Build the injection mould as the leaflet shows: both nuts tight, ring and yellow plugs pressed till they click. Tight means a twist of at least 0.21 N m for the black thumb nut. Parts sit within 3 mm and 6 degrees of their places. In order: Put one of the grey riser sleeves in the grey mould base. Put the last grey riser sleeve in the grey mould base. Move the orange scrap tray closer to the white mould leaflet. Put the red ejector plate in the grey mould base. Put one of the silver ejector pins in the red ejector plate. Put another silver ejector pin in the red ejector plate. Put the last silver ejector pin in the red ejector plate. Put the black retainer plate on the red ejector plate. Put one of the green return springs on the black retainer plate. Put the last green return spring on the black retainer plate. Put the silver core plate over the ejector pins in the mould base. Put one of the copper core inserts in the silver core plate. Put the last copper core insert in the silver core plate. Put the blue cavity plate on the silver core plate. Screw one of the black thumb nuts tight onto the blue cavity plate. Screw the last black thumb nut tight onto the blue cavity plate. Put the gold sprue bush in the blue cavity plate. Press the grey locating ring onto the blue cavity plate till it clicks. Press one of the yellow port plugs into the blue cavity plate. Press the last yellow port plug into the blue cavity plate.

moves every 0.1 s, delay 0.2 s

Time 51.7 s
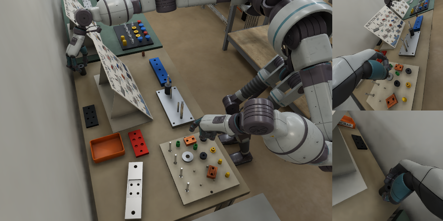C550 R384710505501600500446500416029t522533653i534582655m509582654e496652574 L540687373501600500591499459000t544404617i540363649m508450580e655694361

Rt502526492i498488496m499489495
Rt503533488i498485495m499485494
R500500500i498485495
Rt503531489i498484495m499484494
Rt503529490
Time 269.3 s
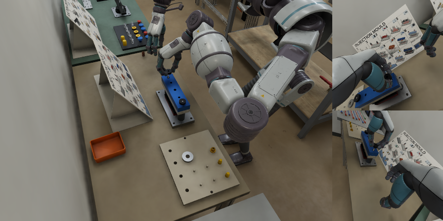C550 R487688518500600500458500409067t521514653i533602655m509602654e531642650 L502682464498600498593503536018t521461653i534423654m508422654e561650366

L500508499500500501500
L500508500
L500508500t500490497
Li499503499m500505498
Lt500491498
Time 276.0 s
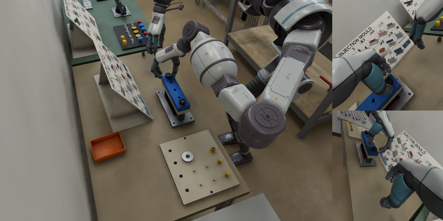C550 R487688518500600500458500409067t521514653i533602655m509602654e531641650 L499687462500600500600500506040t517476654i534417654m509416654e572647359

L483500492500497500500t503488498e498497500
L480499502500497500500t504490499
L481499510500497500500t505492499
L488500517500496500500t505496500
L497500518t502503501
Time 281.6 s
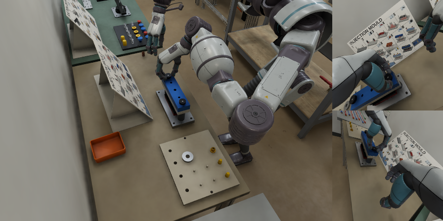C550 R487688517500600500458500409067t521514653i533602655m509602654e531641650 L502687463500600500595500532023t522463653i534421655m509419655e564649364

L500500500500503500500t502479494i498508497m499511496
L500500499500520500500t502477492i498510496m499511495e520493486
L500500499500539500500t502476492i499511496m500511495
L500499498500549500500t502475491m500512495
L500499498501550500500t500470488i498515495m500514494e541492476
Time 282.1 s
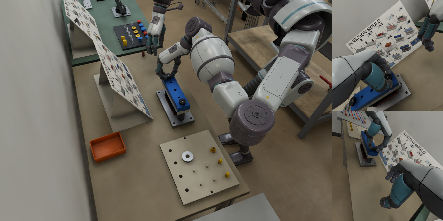C550 R486688518500600500458500409067t521514653i533602655m509602654e531641650 L502687463501600499599499516019t524461653i533422654m508422654e571647359

L499499499501547500500t498468487i497517494m500515494
L499499499502544500500e523487487
L500499499502542500500t494469487i498518494m500513494
L500499500502541500500m499512495
L500499500501541500500t491469487i498520494
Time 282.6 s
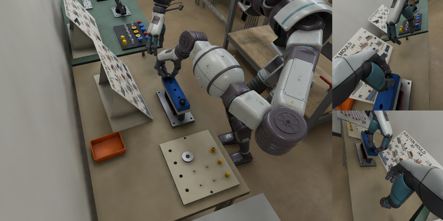C550 R486688517500600500458500409067t521514653i533602655m509602654e531641650 L502687462501600499580498440018t530460653i533420654m509424653e584643351

L499499500500542500500
L499500501500544499500t489471488m501511495e477505512
L500500502500540499500
L501499502500525499500
Lt488471488i498521492m501507496
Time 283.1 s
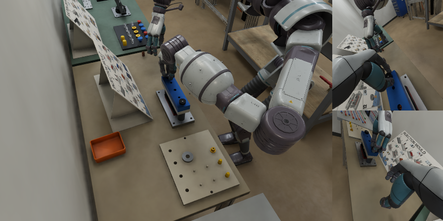C550 R486688517500600500458500409067t521514653i533602655m509602654e531641650 L501687462500600500522500402015t530458652i533419655m507427653e577645355

hold
Lt485471488
L503499501500503500500
L503499501499513500500
L503500502499526500500t484471487i497520493
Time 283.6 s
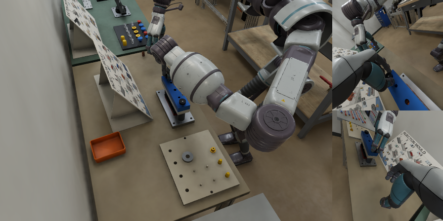C550 R486688517500600500458500409067t521514653i533602655m509602654e531641650 L501687462500600500509500400014t530458652i534419654m507428653e576646356

L503500502499526499500
L503499502500516499500t483472488i497521493
Lt482471487m502506497
hold
L504499501499502500500
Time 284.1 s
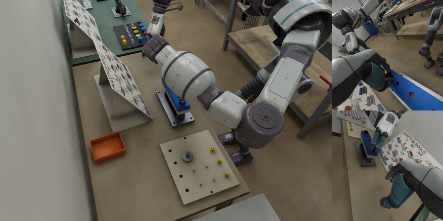C550 R486688517500600500458500409067t521514653i533602655m509602654e531641650 L501687462501600501483501402014t530458652i534418655m507428652e570648360

hold
hold
L504499502t491481493i498514496m501504498e497495501
Lt497496499i500503500m500501500e497495501
Lt500501500i500499500m500499500
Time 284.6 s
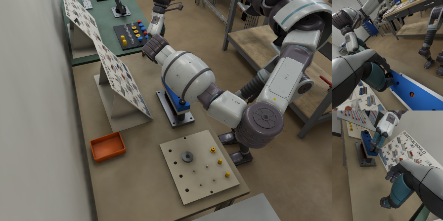C550 R486688517500600500458500409067t521514653i533602655m509602654e531642650 L501687462500600500483500401015t530458652i534419655m507428653e570647360

hold
Lt498500500i500499500m500498500
Lt498500500i500499500m500497500
Lt497503500i500496500m500493501
Lt494509500i499493500m501485501
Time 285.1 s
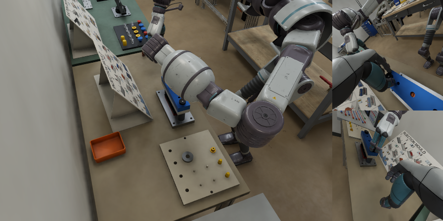C550 R486688517500600500458500409067t521514653i533602655m509602654e531642650 L501687462500600500482500402018t532461652i535417655m507428653e569646360

Lt490511501i499495500m502483502
Lt491509500i499498500m503488501
Lt495503501i500501500m502497501
Li500502500m501502500
Lt500499500
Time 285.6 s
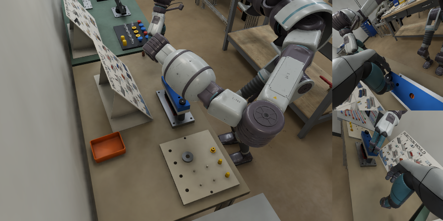C550 R487688518500600500458500409067t521514653i533602655m509602654e531642650 L502687463501600500481500402041t522472653i534411655m509410654e569646360

hold
hold
hold
L501500500i500503500m500501500
Lt500496500i500506500m500504500
L501500500m500505500
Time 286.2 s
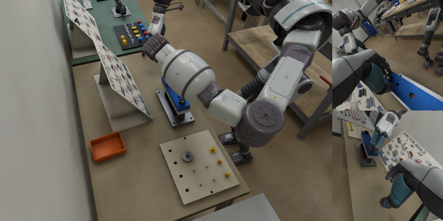C550 R487688517500600500458500409067t521514653i533602655m509602654e531642650 L502687463501600500481500402037t522471653i534413655m509413654e569646360

Li500506499
Lt500496500i500506499m500505500
Li500506500m500505500
Lt499496500i500499500
Lt499496500m499500500
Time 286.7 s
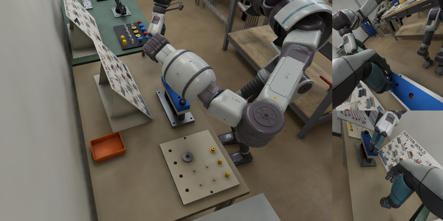C550 R487688518500600500458500409067t521514653i533602655m509602654e531642650 L502687463501600500481500402024t522465653i534421655m509420654e569646360

Lt500494499i499504499m499503499
L500500500499503500500t502482494i498511497m499509496
L500500500499519500500t502480494i498513497m500511496
L499500501500534500500t502479493m500511495
L499500501500529499500t502479493i498512496m500512495
Lt499477492i498513496
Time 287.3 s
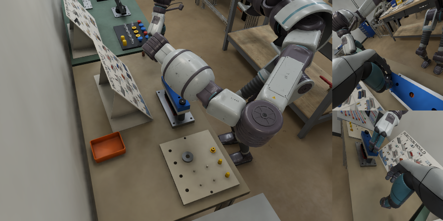C550 R487688517500600500458500409067t521514653i533602655m509602654e531642650 L502687462500600499465500406019t523462653i533423654m508422654e564648364

L501499500499503500500t497474491i498515495m500510496
Lt496471489i498517494m500512495
Lt496469488
L501499500500508500500
L502499500500522500500e483498514
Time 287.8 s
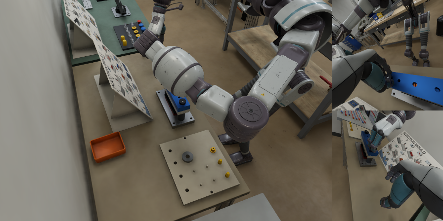C550 R487688517500600500458500409067t521514653i533602655m509602654e531642650 L501687463501600499449500414017t527461653i534424654m508425653e561648366

L501500500500526499500
L502499500499517499500t494470488
hold
Lt489471488i497518494
hold
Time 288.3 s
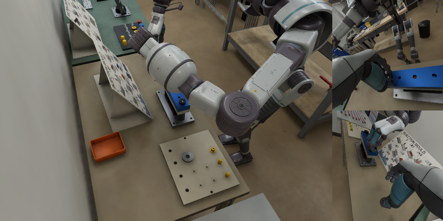C550 R486688518500600500458500409067t521514653i533602655m509602654e531641650 L501687463501600499429501430015t530460652i534423654m508426653e555648371

L503499499500501500500t492478492i497513496m500507497
L503499499500499500500t497492498i499505499m500502499
L503499499500498500500t500501500i500499500m500499500
hold
Li500499500m501499500
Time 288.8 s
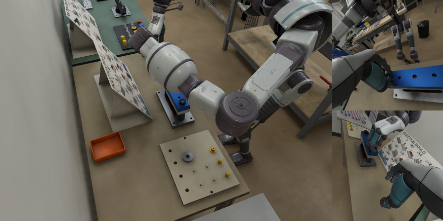C550 R486688518500600500458500409067t521514653i533602655m509602654e531641650 L501687463501600499430500429017t530461653i534422655m507426653e555648371

Lt499500500i500499500m501498500
Lt499502500i500497500m500497500
Lt497506500i500493500m500491500
Lt493509500i499493500m501489500
Lt493506501m501490501
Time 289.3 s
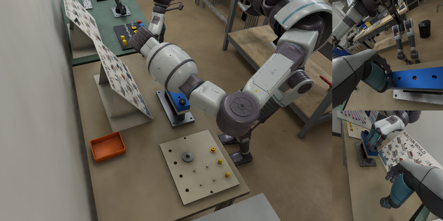C550 R487688517500600500458500409067t521514653i533602655m509602654e531641650 L502687463501600499430500428023t530464653i535420655m508422654e556648371

Lm501496501
Lt497500500m500500501
L501494498500499500500t498495500i500505500m500503500
L503482495500497500500t499493500i500506500m500505500
L508477485500492500500i500506500m500505500e516487484
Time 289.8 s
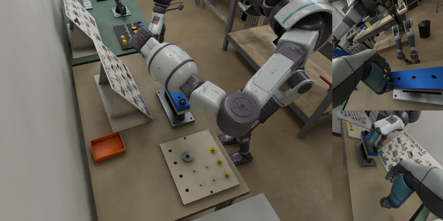C550 R487688518500600500458500409067t521514653i533602655m509602654e531641650 L502687463501600499430500428038t522471653i534414655m509413655e556648370

L515483473500486500500t500495500i500505500m500505500e533489472
L520493462500481500500t500496500m500505500e547493464
L522498458500480500500t500496499i500503499m500502499e554496463
L522501458500479500500t501489497i499506498m500505498e555496467
L521501460500480500500t499500500i500499500m500501500e558495469
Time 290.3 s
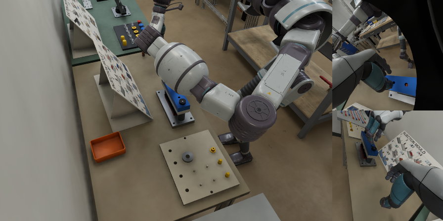C550 R487688518500600500458500409067t521514653i533602655m509602654e531642650 L508680451501600499447499415022t522463654i534422655m509420655e572644358

L521501461500480500500i500498501m500501501e560493472
L521501460501480500500t499505501e560492476
L521500459501479500500e562490479
L521501459500479500500
L521500460500480500500
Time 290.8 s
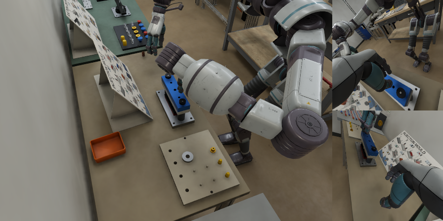C550 R486688518500600500458500409067t521514653i533602655m509602654e531642650 L519680432501600499479499402020t521462653i533422655m509422655e602640345

L521501460500480500500
L522501460500480500500
L522501460500480500500
L521500460500480500500
L521500459500480500500
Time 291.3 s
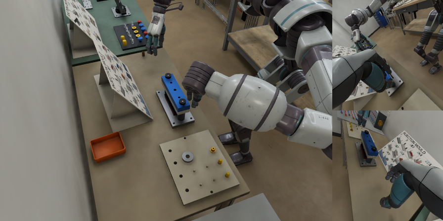C550 R486688518500600500458500409067t521514653i533602655m509602654e531641650 L530680412501600499515499401020t521462653i533422655m509422655e633634340

L521501459500480500500
L521501460499480500500
L521505461499480500500e552485509
L521511461500480501500e548486512
L518523465500482501500e541490511
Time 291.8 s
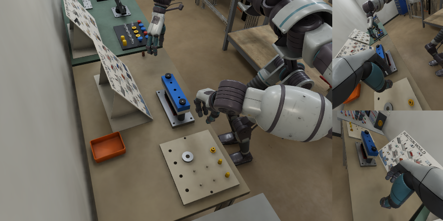C550 R487688517500600500458500409067t521514653i533602655m509602654e531641650 L541681392501600499548499412020t521462653i533422655m509422655e660626343

L514536474500487500500
L508541484499492500500
L504541492499496500500
L500531497
L500521500
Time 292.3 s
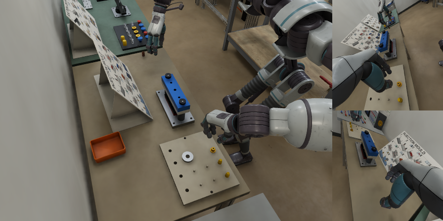C550 R487688517500600500458500409067t521514653i533602655m509602654e531641650 L548696378501600500568499426020t521462653i533422655m509422655e671622346

L501512500
L501505500
L500501500500500500500
hold
hold
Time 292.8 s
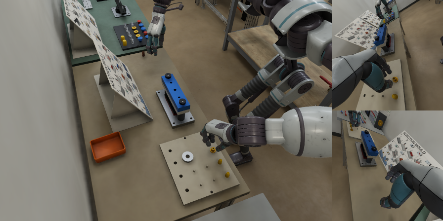C550 R487688517500600500458500409067t521514653i533602655m509602654e531641650 L548703378501600499568499427020t521462653i533422655m509422655e671622346

hold
L502513504501500500500
L504525508501499500500t500499501i500503500m500502500
L504528507501499499500t500496501i500506500m500505500
L502520502t500495500i500506500m500505500
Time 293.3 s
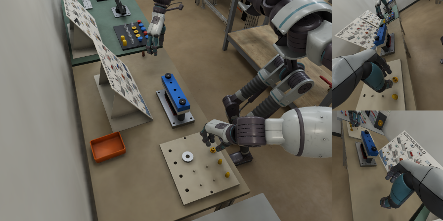C550 R487688518500600500458500409067t521514653i533602655m509602654e531641650 L549706379501600500568499427020t521462653i533422655m509422655e670623346

L501511500t500494500i500506500m500505500
Lt500495499i500503499m500502499
L500501500t501486496i499507498m500505498
Lt502477492i498510496m499509496
Lt502478492m499510496
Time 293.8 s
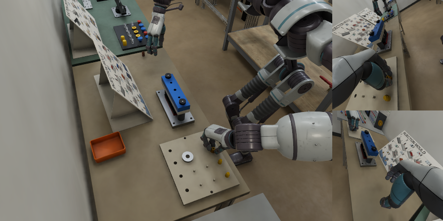C550 R487688518500600500458500409067t521514653i533602655m509602654e531641650 L550713380502600501569499427008t521457654i534429655m509428654e669623345

Li498510497
Lt502482494i498509497
Lt502484494m500507497
Lt501485495i499508497m500506498
L500496500t501488496i499506498m500504498
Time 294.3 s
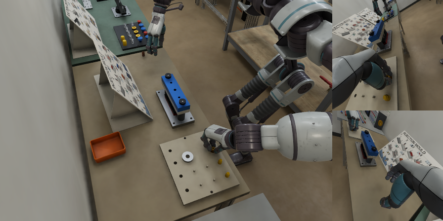C550 R487688518500600500458500409067t521514653i533602655m509602654e531641650 L550714380502600501569499427004t521454653i533430655m508430653e669623345

L500489500t501489497
L500483500t501490497i499505498
L500481500t501491497
L500485500i499505498m500504498
L500492500
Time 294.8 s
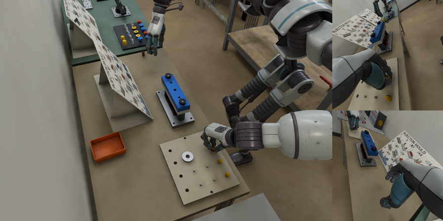C550 R486688517500600500458500409067t521514653i533602655m509602654e531641650 L550709380502600500569499427004t521454653i534430655m508429654e670622346

Lt501490497
Lt501488496i498506498m500505498
Lm500506498
L500498500
L500486501t501488496
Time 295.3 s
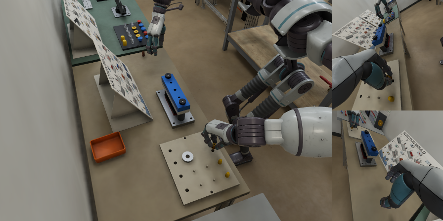C550 R487688517500600500458500409067t521514653i533602655m509602654e531641650 L549706380502600501569499427004t521454653i534430654m508429654e671622346

L498472502e505502502
L495458508
L490454517500499500500
L482460530500498500500
L475473540500498500500t501489497m500505498
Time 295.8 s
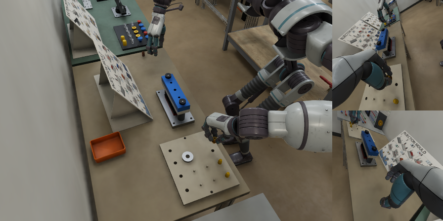C550 R487688517500600500458500409067t521514653i533602655m509602654e531642650 L548692383501600500569499428004t521454653i533430655m508429654e672622347

L471482547500498500500
L469485548500497501500
L470486549501497501500i499506498
L471485550501497501500t501490497i499505498
L470485549500497501500t501491497m500504498e445515494
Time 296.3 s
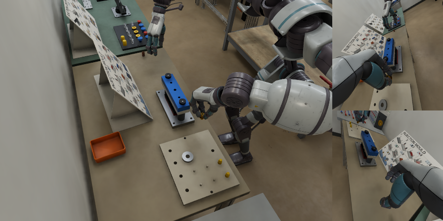C550 R486688517500600500458500409067t521514653i533602655m509602654e531642650 L534681405501600500572499431004t521454653i534430654m508429654e653628342

L470486549500497501500t501492497e441514498
L470486549e440511500
L471488549500498500500t501491497
L472491545500497501500t501487496i499506498m500506498
L476498540500497501500t501485495i498507497m500507497
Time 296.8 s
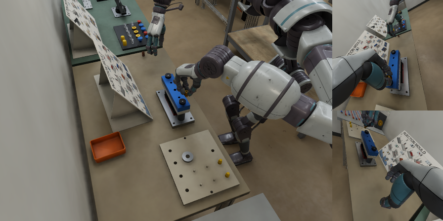C550 R487688517500600500458500409067t521514653i533602655m509602654e531642650 L518674429501600500575499434005t521455653i534430654m508429654e623635341

L484511528
L491520516
L496522506
L499516502t502485495i499508497
L500508500t502484495
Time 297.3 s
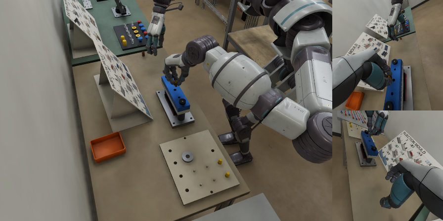C550 R486688518500600500458500409067t521514653i533602655m509602654e531642650 L510680442501600499577499436004t521454653i533430654m509429654e607641343

hold
hold
hold
Lt501486496i498507498
hold
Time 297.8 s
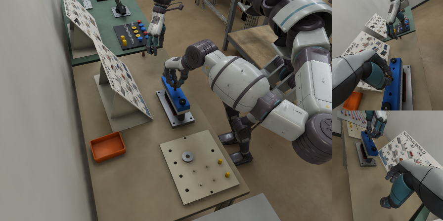C550 R487688518500600500458500409067t521514653i533602655m509602654e531642650 L510682442500600499577499436004t521454653i534431654m509429654e607641343

Lt501488496
Lt501489496i498506498m500505498
Lt501491497i499505498
L501502501500500501500t501492498i499504499m500504499
L501504501500500502500m500504498
